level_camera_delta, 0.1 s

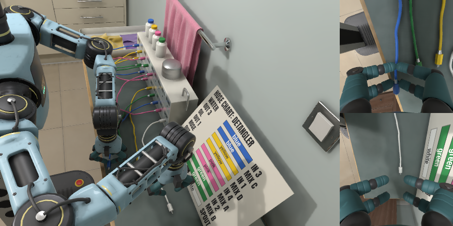R 65 679 385, 0 100 0, 94 0 34, 24, tips 19 -20 109, 19 20 109, -19 20 109, -19 -20 109. L -130 772 536, 0 100 4, 100 0 6, 0, tips 19 6 110, 19 -8 110, -19 -13 108, -19 12 108. Base. Camera 1590, 7 69 72, 99 -10 0

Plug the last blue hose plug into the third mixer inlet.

R500500500500500500500t500500500i500501499m500500500r500499499 L499486511499489500500t500494496i500508494m500506496r500494496 B500500500
